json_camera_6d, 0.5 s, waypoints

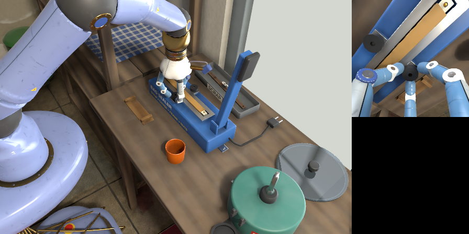R -1 -71 991, -1 68 74, -67 54 -51, 26, tips 0 -20 147, 19 11 147, -18 11 147. Base. Camera 1562, 0 -69 -73
{"arm": {"position": [-0.001, -0.071, 0.991], "rotation": [0.745, 0.497, -0.445, -0.667, 0.545, -0.508], "gripper": 0.026, "thumb": [0.000, -0.020, 0.147], "index": [0.019, 0.011, 0.147], "middle": [-0.018, 0.011, 0.147]}, "base": [0.000, 0.000, 0.000]}

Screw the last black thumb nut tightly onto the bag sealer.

{"arm": {"position": [-0.002, -0.071, 0.991], "rotation": [0.069, 0.733, -0.677, -0.998, 0.043, -0.056], "gripper": 0.006, "thumb": [0.000, -0.011, 0.143], "index": [0.007, 0.004, 0.141], "middle": [-0.008, 0.004, 0.141]}, "base": [0.000, 0.000, 0.001]}
